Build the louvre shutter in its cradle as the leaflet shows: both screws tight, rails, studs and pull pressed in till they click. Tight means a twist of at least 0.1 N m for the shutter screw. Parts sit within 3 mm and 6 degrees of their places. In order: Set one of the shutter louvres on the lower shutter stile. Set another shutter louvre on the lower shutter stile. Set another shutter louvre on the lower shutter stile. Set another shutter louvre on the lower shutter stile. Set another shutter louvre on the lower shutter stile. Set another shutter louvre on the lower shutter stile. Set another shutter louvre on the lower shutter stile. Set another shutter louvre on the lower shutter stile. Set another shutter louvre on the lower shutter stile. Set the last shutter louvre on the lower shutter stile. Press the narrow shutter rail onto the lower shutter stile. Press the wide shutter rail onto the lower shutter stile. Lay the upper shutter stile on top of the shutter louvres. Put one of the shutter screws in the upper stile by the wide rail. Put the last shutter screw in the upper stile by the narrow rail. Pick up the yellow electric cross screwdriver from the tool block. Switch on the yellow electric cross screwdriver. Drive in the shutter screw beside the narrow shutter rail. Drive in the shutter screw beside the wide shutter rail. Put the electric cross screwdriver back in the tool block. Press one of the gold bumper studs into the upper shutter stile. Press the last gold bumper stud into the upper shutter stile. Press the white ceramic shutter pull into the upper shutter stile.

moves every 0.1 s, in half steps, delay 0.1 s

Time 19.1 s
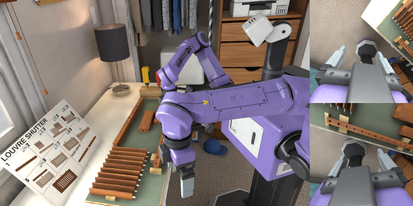C530 R510644452500600500472500596094e553577524 L510621348500600500473500596094e594565350

hold
R500496500 L500496500
R500488500e500488500 L500488500e500488500
R500474500e500474500 L500474500e500474500
R500460500e500458500 L500460500e500458500
R500448500e500450500 L500448500e500450500
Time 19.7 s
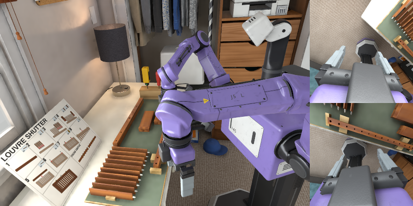C530 R510641452500600500472500596094e553574524 L510618348500600500473500596094e594562350

R500436500e504444498 L500436500e501446502
R500434500e504444498 L500434500e501446502
R502438499e504444498 L500438500e501446502
R502444499e502446499 L501444502e500446500
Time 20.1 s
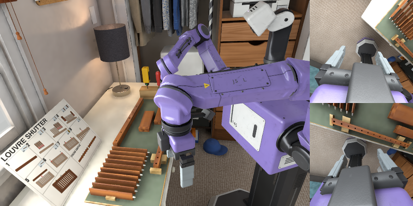C530 R510631452500600500472500596094e554565523 L510608348500600500473500596094e594553350

R500448500e500446500 L500448500e500446500
R500448500e500446500 L500448500e500446500
R500446500e500446500 L500446500e500446500
R500448500e498448501 L500448500e500446500
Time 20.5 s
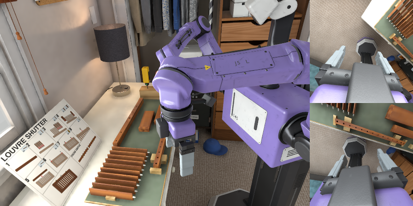C530 R510621452500600500472500596094e554556523 L510598348500600500473500596094e594544350

R500446500e500446500 L500446500e500446500
R500448500e500446500 L500448500e500446500
R500448500e500446500 L500448500e500446500
R500446500e500446500 L502446499e500446500
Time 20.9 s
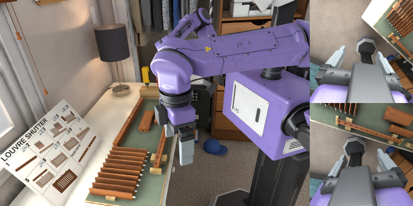C530 R510613452500600500472500596094e554547523 L510590348500600500473500596094e594535350

R501446502e500446500 L502446499e500446500
R501446502e500446500 L500446500e500446500
R500446500e500446500 L500446500e500446500
R500450500e498448501 L500450500e500446500
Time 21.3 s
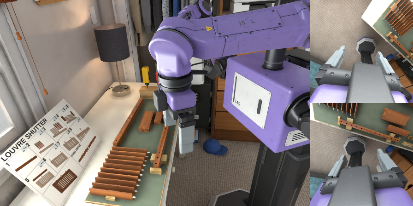C530 R510604452500600500472500596094e554538523 L510582348500600500473500596094e594526350

R500458500e494450501 L500458500e501446497
R500472500e495462503 L500472500e501460497
hold
hold
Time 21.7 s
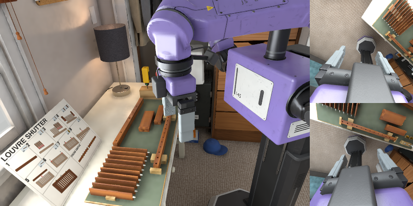C530 R510598452500600500472500596094e553531524 L510575348500600500473500596094e594519349

hold
hold
B500500498
B500500493
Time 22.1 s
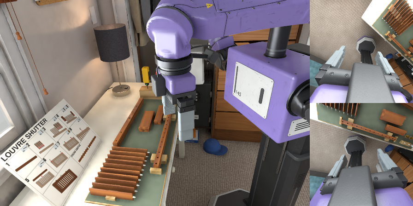C530 R510598452500600500472500596094e553531524 L510575348500600500473500596094e594519349

B499500487
B499500480
B499500474
B499500468
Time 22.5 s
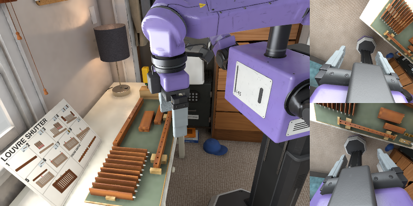C530 R511597458500600500477500597094e558531527 L506575353500600500478500598094e590519351

R501500502 L499498503 B498500463
B498500457
B498500451
B497500446
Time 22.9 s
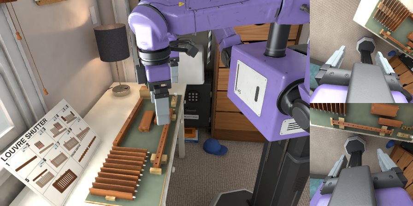C530 R516598470500600500489500599094e571531533 L499575367500600500490500600094e582519354

L499500503 B497500442
R501498502 B497500437
B497500433
B496500428
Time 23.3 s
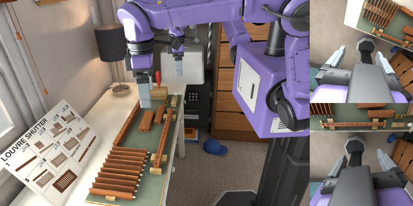C530 R526597487500600500507500600094e591531539 L490575388500600500508500600094e570519362

B496500425
B496500421
B496500419
B496500416
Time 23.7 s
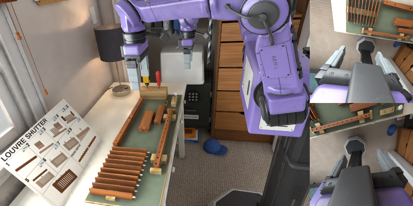C530 R544597507500600500531500595094e617531542 L485575421500600500532500595094e557519373

B496500413
B496500411
R503500501 B496500410
B496500409
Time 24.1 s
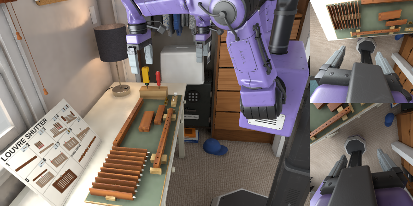C530 R564597521500600500551500586094e646531538 L487575450500600500552500585094e546519389

B496500408
B495500408
B495500408
B495500409
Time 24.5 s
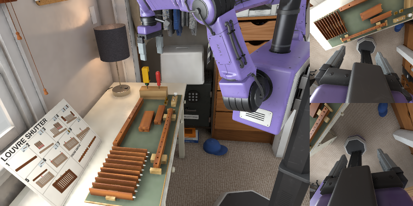C530 R591598531500600500572500570094e674531527 L498575482500600500573500569094e539519409

L502498499 B496500410
B496500412
B496500413
L500500500 B496500416
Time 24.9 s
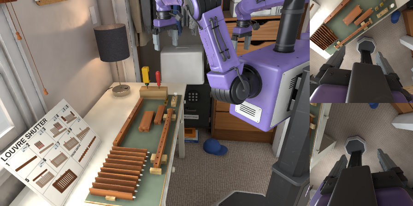C530 R618597534500600500587500550094e698531509 L516575510500600500587500549094e538519428

B496500419
B496500422
B496500425
B496500429
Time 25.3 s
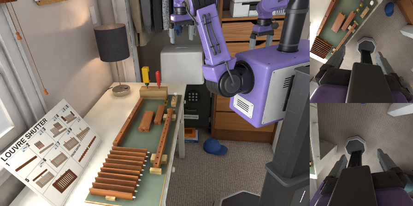C530 R642597531500600500596500529094e714531488 L538575530500600500596500528094e540519446

B496500434
R497500499 L499500498 B497500439
B497500444
L497500499 B497500449
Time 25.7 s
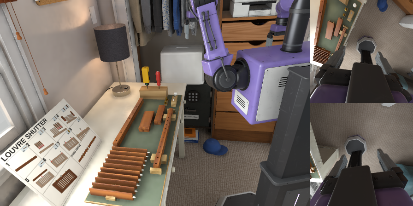C530 R661597524500600500599500511094e724531470 L558575542500600500599500510094e545519459

B498500453
B498500459
B498500465
B498500471
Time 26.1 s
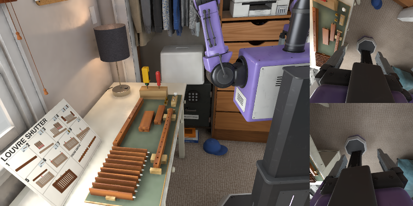C530 R673598517500600500600500498094e728531456 L573575548500600500600500497094e550519467

R498498501 L497500499 B499500476
L497500499 B499500483
R496500502 L497500499 B499500489
L497500499 B500500495
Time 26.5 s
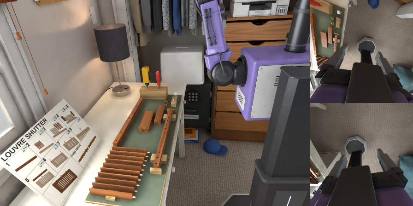C530 R677597515500600500600500494094e730531450 L579575550500600500600500493094e552519470

B505500499
R500500500 B513500501
B523500501
B533500502
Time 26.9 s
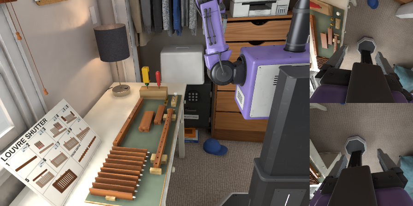C530 R678597520500600501600500493094e730531454 L580574555500600500600500492094e553519475

B543500502
B552500502
B559500501
B564500501
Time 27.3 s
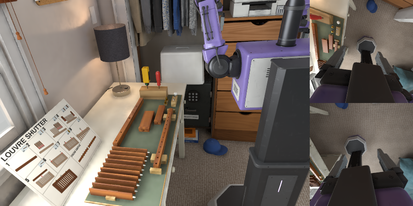C530 R680597543500600500600500493094e732531475 L581575578500600500600500492094e554519495

B568500500
B572500500
B573500500
B572500500
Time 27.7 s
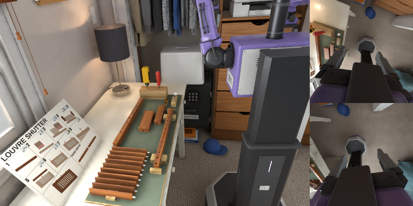C530 R682597568500600500600500493094e734531504 L583575603500600500600500492094e556519524

B570500499
B567500499
B562500499
B555500499
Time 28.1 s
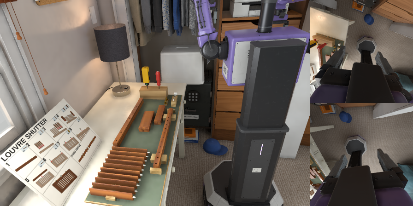C530 R684598599500600500600500493094e736531531 L586575634500600500600500492094e558519552

B547500500
B538500500
B528500500
B518500500
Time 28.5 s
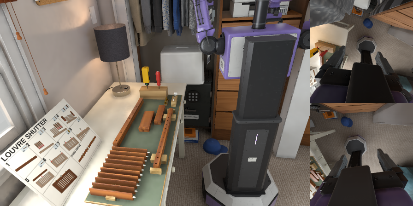C530 R685598614500600500600500493094e737531547 L587575649500600499600500492094e560519568

hold
B501500503
B499500510
B500500519
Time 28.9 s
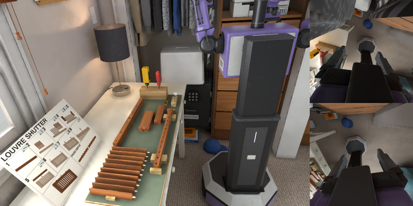C530 R684597615500600500600500495094e737531551 L585574648500600500600500494094e559519569

B500500529
L496502505 B500500538
R496500502 B500500546
B500500553
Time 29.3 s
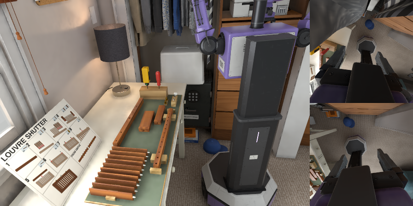C530 R675598620500600500600500505094e734531561 L573575644500600500600500504094e555519562

R496498497 B500500561
L498500496 B500500567
B500500572
B500500577
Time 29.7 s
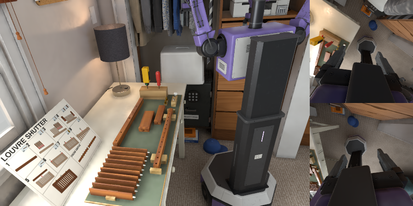C530 R656597626500600500597500523094e725531580 L551575631500600500598500522094e549519547

B500500581
B500500584
R499500498 L499498498 B500500586
B500500588
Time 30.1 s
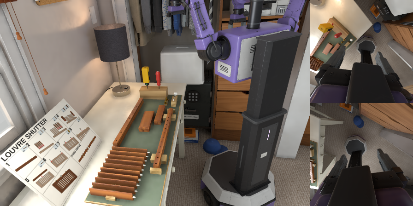C530 R627597629500600500588500548094e709531601 L526575606500600500588500547094e546519527

B500500588
B501500588
B501500586
B500500584
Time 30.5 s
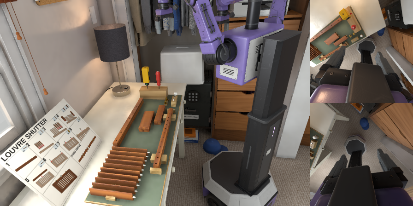C530 R604597627500600500575500566094e687531618 L510575581500600500576500565094e548519506

B500500580
B500500576
B500500571
B500500566
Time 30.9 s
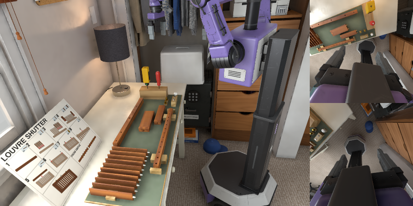C530 R583597618500600500559500581094e665531628 L500575554500600500560500580094e553519489

B500500559
B500500552
L501500502 B500500544
B500500536
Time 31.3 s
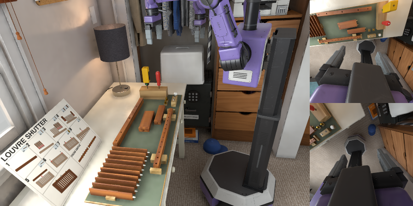C530 R567597609500600500545500589094e649531632 L497575532500600500546500589094e560519477

R501500502 B500500527
R502500504 B500500518
L501500502 B500500509
L502500504
